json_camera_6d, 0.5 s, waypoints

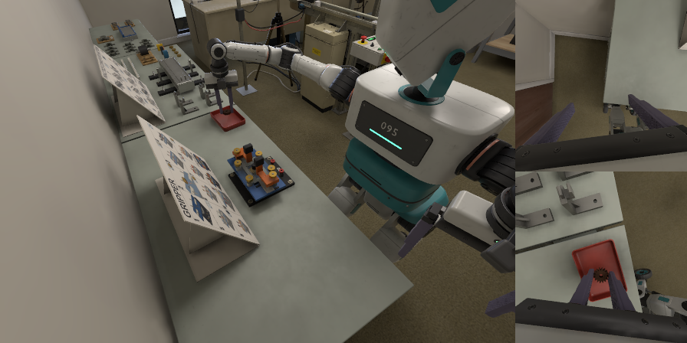R -138 -274 1082, 5 68 73, 99 -12 4, 35. L 324 180 418, 5 68 73, -70 -50 51, 128. Base. Camera 651, -5 -68 -73
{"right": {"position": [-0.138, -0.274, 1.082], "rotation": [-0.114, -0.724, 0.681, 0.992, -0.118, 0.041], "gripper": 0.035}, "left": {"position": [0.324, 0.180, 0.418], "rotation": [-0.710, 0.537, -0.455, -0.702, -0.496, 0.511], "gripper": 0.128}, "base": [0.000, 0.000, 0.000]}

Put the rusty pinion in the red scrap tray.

{"right": {"position": [-0.137, -0.255, 1.101], "rotation": [-0.115, -0.724, 0.680, 0.992, -0.119, 0.041], "gripper": 0.025}, "left": {"position": [0.324, 0.180, 0.418], "rotation": [-0.710, 0.537, -0.455, -0.702, -0.496, 0.511], "gripper": 0.128}, "base": [0.000, 0.000, 0.000]}
